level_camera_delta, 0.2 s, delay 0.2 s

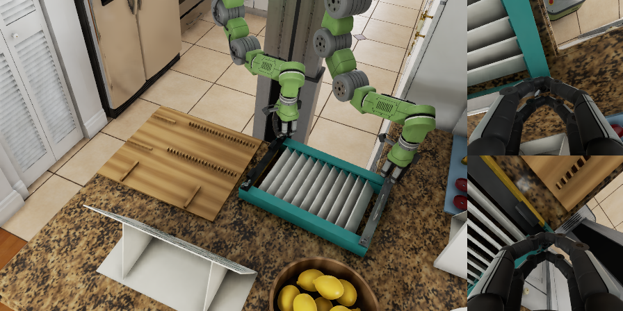R 210 973 1056, 0 100 0, -36 0 93, 0, tips 18 -4 145, 18 4 146, -18 5 146, -18 -4 146. L 555 975 856, 0 100 0, 75 0 67, 0, tips 19 3 146, 18 -6 146, -18 -4 146, -18 5 146. Base. Camera 1053, 2 72 69, 100 -3 0

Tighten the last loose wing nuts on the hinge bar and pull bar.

R502501501500604500500t500531478i500456463m500456462r500543463 L502500501499604499501t500469477i500543464m500543463r500456462 B500500500
